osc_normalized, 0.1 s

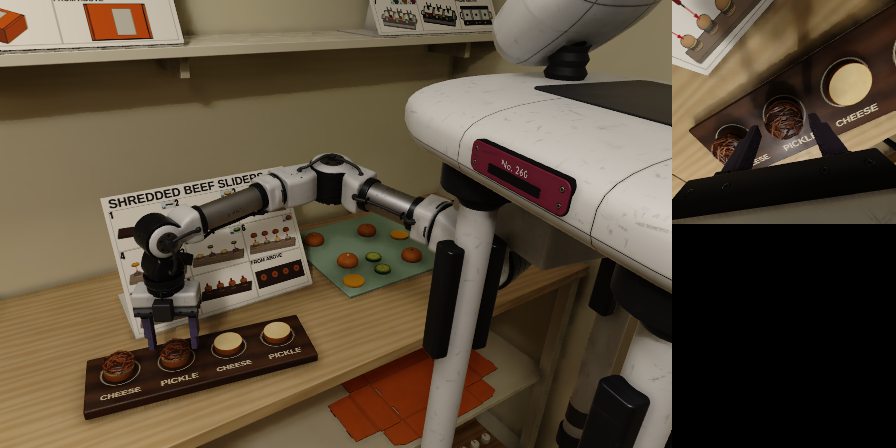R 446 534 63, 0 1 -100, -26 -96 -1, 67. Base. Camera -354 518 673, 84 -32 -43, -35 -94 2

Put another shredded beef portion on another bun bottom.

[0.004, -0.005, 0.072, 0.000, 0.000, 0.000, -0.21, 0.000, 0.000, 0.000]
